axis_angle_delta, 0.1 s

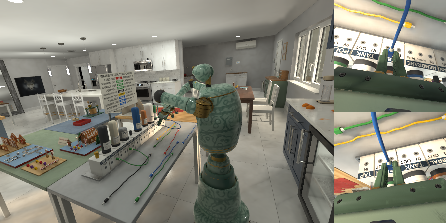R 545 -198 149, 50 0 -87, 0 100 0, 13. L 544 -53 148, 50 0 -87, 1 100 0, 13. Base. Camera -144 1162 654, 42 -86 -27, -91 -42 -8

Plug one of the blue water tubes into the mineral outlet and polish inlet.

right position: 0.4 0.0 -0.8; gripper: 0.0
left position: 0.4 0.0 -0.7; gripper: 0.0
